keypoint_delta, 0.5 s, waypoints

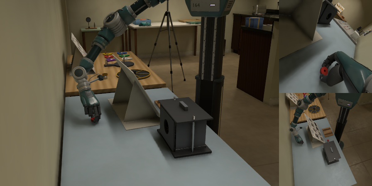R -229 558 1224, -1 100 -1, 56 -1 -83, 23, tips 15 26 124, 23 62 125, 6 65 125, -10 40 65, -22 39 59. Base. Camera 575, -1 33 94, 100 2 0

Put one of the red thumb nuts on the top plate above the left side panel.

R500492500509501487492501512t501513497i499494498m500493498r500500494l501501496 B500500500
